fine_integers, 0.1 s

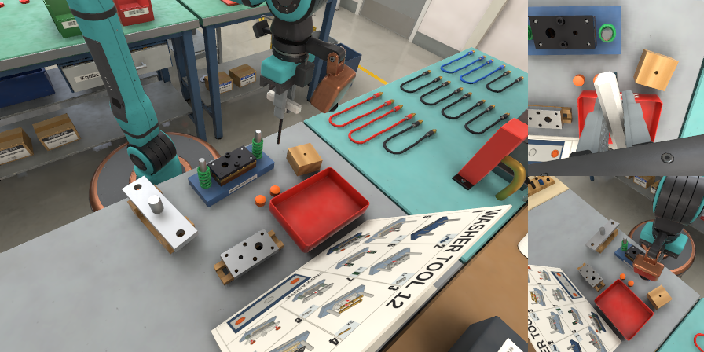R 517 239 213, 0 1 -100, -35 94 0, 15. Camera 892 -63 575, -51 37 -77, 52 85 6
51659,23863,21257,-5639,30895,79,1527

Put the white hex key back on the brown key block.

51818,25099,21235,-2380,31320,68,0
